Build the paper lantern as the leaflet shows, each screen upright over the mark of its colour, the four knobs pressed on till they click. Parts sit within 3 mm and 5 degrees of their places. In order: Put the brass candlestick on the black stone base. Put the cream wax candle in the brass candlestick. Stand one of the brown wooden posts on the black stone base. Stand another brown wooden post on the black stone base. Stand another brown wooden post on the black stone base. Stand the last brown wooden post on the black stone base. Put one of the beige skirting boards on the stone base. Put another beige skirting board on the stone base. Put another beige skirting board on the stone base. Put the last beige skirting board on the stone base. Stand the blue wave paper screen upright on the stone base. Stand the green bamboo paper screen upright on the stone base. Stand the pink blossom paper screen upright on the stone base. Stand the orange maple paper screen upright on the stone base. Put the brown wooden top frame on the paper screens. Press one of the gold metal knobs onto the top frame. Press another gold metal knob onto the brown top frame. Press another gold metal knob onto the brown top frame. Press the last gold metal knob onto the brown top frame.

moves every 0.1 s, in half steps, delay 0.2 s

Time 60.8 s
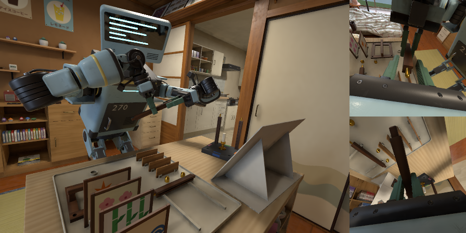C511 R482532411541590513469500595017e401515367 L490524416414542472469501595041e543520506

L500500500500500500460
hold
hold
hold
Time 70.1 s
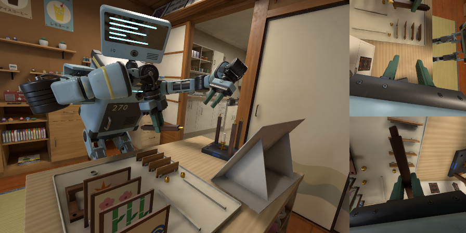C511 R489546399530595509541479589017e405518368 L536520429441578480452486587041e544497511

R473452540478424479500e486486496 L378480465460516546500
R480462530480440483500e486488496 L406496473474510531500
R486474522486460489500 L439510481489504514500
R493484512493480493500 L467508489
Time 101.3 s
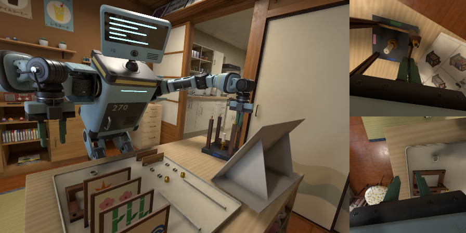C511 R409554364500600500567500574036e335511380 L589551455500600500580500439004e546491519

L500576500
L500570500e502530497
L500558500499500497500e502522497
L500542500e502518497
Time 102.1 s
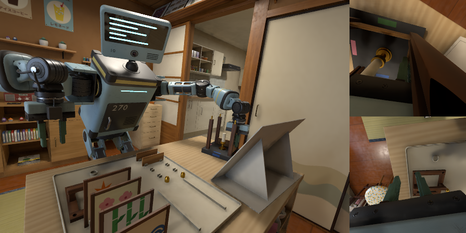C511 R409554364500600500567500574036e335511380 L589578455501600500580499439004e548504518

hold
L500502500500500500516
hold
hold
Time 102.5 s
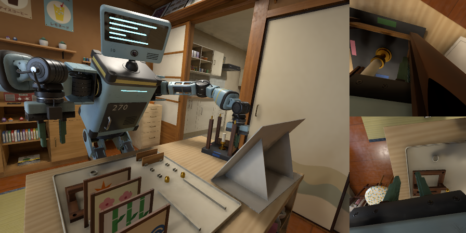C511 R409555364500600500567500574036e335511380 L589578455501600500580499440005e548504518

hold
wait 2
L500474500
L500446500
L500412500
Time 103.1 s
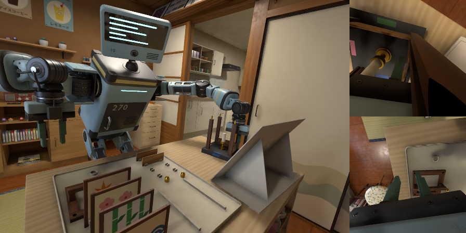C511 R409555364500600500567500574036e335511380 L589578455501600500580499440020e548504518

L500392500e493448503
L500382500e490446501
L498382499e486448496
L495380497e484448488
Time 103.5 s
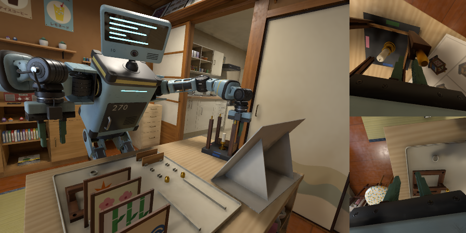C511 R409555364500600500567500574036e335511380 L589558455501600500580499440020e547495520

L483388494e483452490
L450422481502504501500e483458501
L418462469500506500508e490464508
L399504462500506500500e495478511
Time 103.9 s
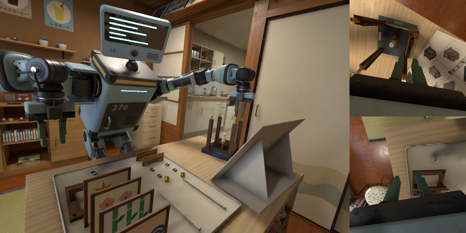C511 R409555364500600500567500574036e335511380 L587534454501600499580499439020e544484519

L397532461499504502500e497490505
L397546461501506503500e495496492
L396548460500506500500e494498482
L395546461500506500500e493498477
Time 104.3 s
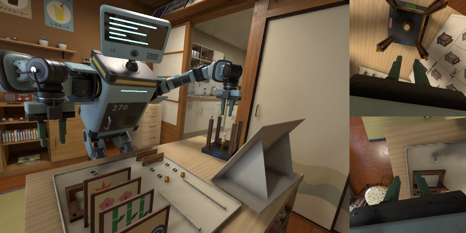C511 R409555365500600500567500574036e335511380 L565536446501600500577499436028e542479521

L395546461499506502500e491502469
L396546460499506502500e486502461
L396548460499506502500e483504452
L396546460499506502500e478504447
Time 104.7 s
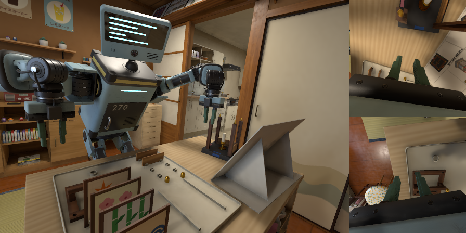C511 R409555365500600500567500574036e335511380 L539547437501600500573499432028e539479513

L397546461500506500500
L397544461500506500500
L395546461499506502500e467516435
L396546463499506502500e459514433
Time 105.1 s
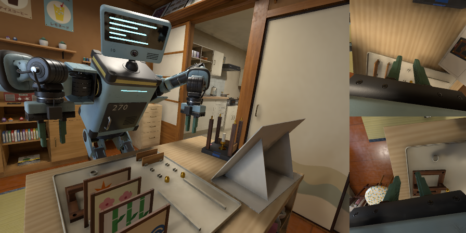C511 R409554364500600500567500574036e335511380 L520556429501600500571499429028e535479504

L397546461500506500500e455518432
L397546461500506500500e450522432
L404544465e449522438
L433542475499504502500
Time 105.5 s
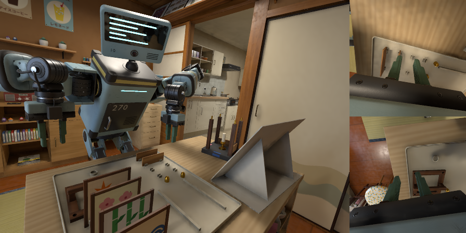C511 R409554364500600500567500574036e335511380 L497566421501600500567500426028e527483489

L463536487
L487522494
hold
hold
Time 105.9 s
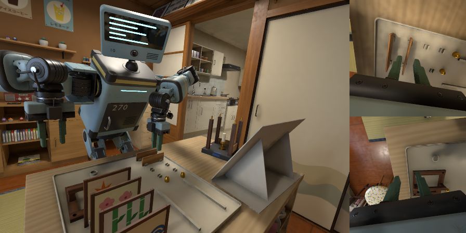C511 R409555364500600500567500574036e335511380 L484575416500600500566500425028e519488479

hold
L499518502
L499534502
L499540502
L500534500e497514493
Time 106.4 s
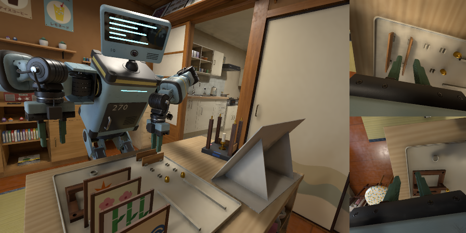C511 R409554364500600500567500574036e335511380 L484576416500600500566500425028e518490479

L500520500
L500506500
hold
L500500500500500500472
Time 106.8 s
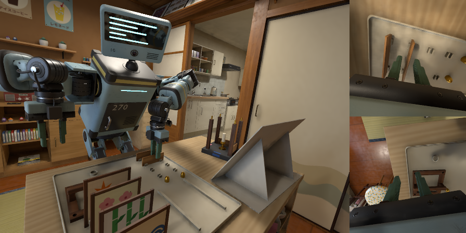C511 R409554364500600500567500574036e335511380 L484583417500600500566500425028e518493477

hold
hold
hold
hold
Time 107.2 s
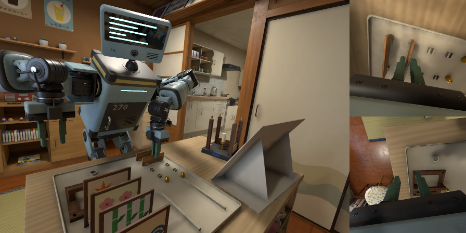C511 R409555364500600500567500574036e335511380 L484583417500600500566500425007e518493477

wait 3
L501476503
L505452508
L521438531
L540436557502496501500e539444559
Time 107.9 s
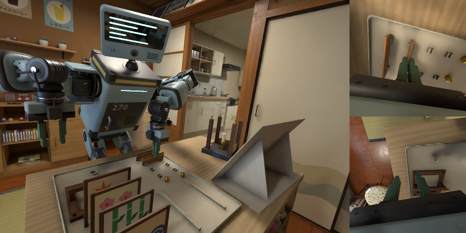C511 R409555364500600500567500574036e335511380 L484581417500600500566500424004e518492478

L555440576500494500500e546442575
L559448583500494500500e550452587
L561452584502494501500e550462594
L563452585502494501500e552480600
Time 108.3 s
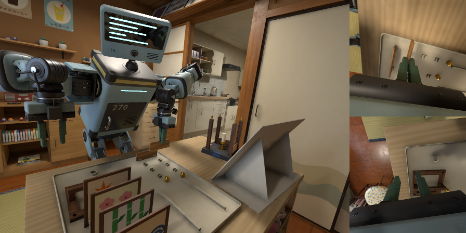C511 R409555364500600500567500574036e335511380 L492568427500600499567499426004e526481490

L565452582503494499500e552496602
L571452576503494499500e550510606
L578450571500494500500e541516605
L583452567500494500500
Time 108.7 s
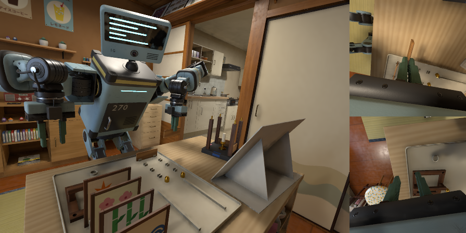C511 R409555364500600500567500574036e335511380 L505558445500600500570500429004e537476511

L587450558503494499500e525520590
L589452550503494499500
L596454542502492501500
L599452537500494500500e507518554
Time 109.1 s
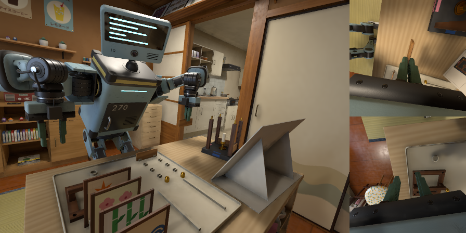C511 R409554365500600500567500574036e335511380 L522546460500600499573500432004e545480533

L600452533501494498500e506518541
L601454531501494498500
L597454529501494498500
L592458526501494498500
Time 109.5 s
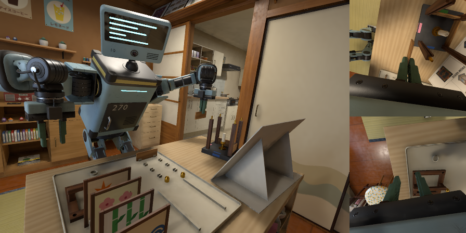C511 R409555365500600500567500574036e335511380 L544536468499600500577500436004e546484546

L568476518
L542494512500498500500
L520502505
hold
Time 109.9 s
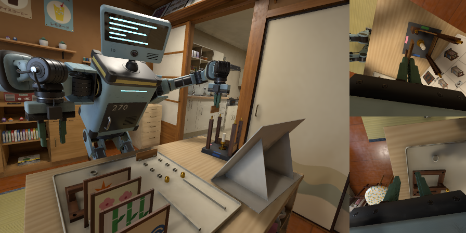C511 R409554364500600500567500574036e335511380 L562528473500600500579500439004e546484548

hold
hold
hold
Le496486500
Le490474501
